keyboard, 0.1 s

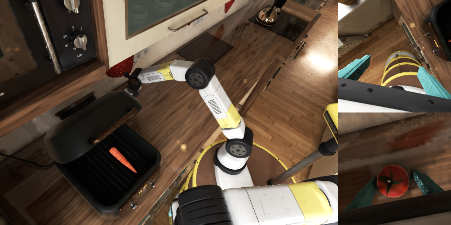R -123 985 849, -26 95 20, 62 0 78, 84. L 102 592 70, 0 100 0, -10 0 99, 110. Camera 1005, 11 78 62, 99 -14 0

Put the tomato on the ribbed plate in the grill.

R> x27
